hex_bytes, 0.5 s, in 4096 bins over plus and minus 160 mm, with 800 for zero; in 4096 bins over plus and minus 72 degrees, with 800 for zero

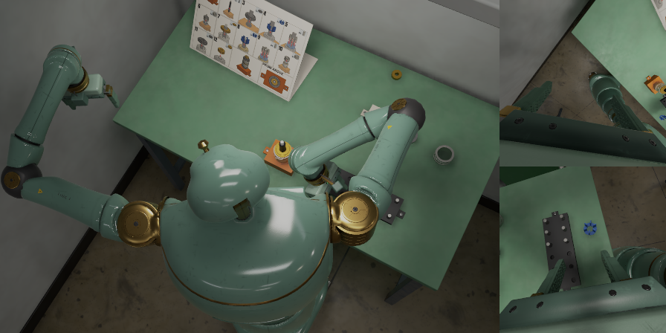R 117 1578 459, 46 85 -26, -50 0 -87, 66. L -539 1298 657, 0 100 0, 100 0 0, 110. Base. Camera 2548, -9 94 34, 100 9 0

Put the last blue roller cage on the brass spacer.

A73902B55621802B0665A800800800800800800000800800800
